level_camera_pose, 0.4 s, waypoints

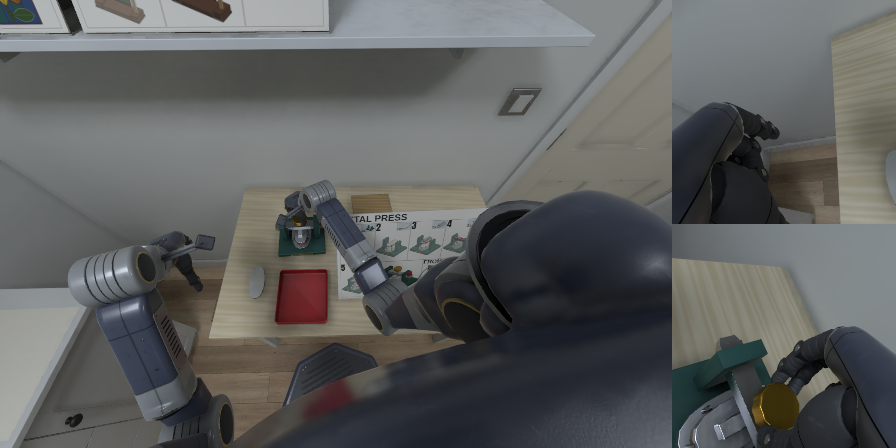R -125 663 457, 1 100 0, -66 1 75, 33, tips 16 23 124, 24 71 125, 6 71 125, -10 40 59, -21 40 54. L -325 507 223, 0 100 0, 45 0 -89, 72, tips 15 12 123, 16 -106 124, 6 -43 74, -10 -40 66, -21 -39 60. Base. Head -27 57. Camera 788, 0 84 55, 100 0 0
R469666364501600500434501575033t500500500i500500500m500500500r500500500l500500500 L419627306500600500545500411072t500500500i500500500m500500500r500500500l500500500 B500500500 E500500

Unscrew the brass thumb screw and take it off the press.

R469666364500600500400500499019t502531489i498484496m500485495r500501499l500502497 L419627306500600500546500411071l501500501 E501498
